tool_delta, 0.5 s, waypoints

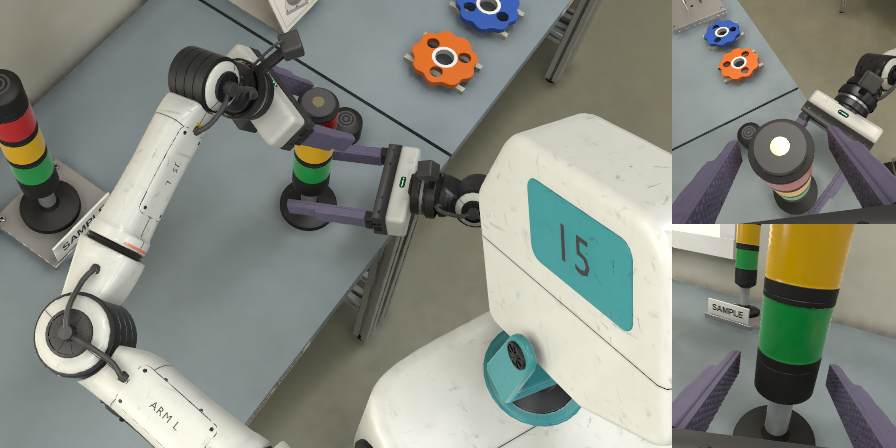R 40 1164 674, -95 21 22, 23 0 97, 90. L 56 998 677, 54 76 36, 56 0 -83, 90. Base. Camera 1249, 7 89 46, 100 -7 0

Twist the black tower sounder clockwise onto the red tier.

R493510453493489502507 L471502501509505490506 B500500500
